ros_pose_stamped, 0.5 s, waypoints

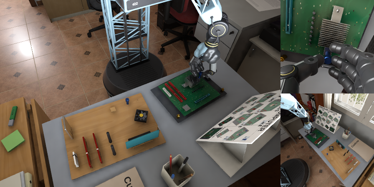R 663 90 821, 0 0 -100, -97 -25 0, 14, tips 0 -18 175, 30 13 177, 0 19 178, -30 14 177. Camera 1146 -508 1552, -55 27 -79, 45 89 -1
pose: {position: {x: 0.6630, y: 0.0903, z: 0.8214}, orientation: {x: 0.792, y: -0.611, z: 0.000, w: 0.001}}
gripper: {position: 0.0137}
thumb: {thumb_x: 0.0000, thumb_y: -0.0183, thumb_z: 0.1747}
index: {index_x: 0.0303, index_y: 0.0133, index_z: 0.1767}
middle: {middle_x: 0.0000, middle_y: 0.0187, middle_z: 0.1778}
ring: {ring_x: -0.0303, ring_y: 0.0144, ring_z: 0.1766}

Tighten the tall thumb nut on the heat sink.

pose: {position: {x: 0.6617, y: 0.0901, z: 0.8220}, orientation: {x: 0.621, y: -0.784, z: -0.001, w: 0.000}}
gripper: {position: 0.0000}
thumb: {thumb_x: 0.0000, thumb_y: -0.0106, thumb_z: 0.1720}
index: {index_x: 0.0303, index_y: 0.0113, index_z: 0.1763}
middle: {middle_x: 0.0000, middle_y: 0.0118, middle_z: 0.1759}
ring: {ring_x: -0.0303, ring_y: 0.0125, ring_z: 0.1762}
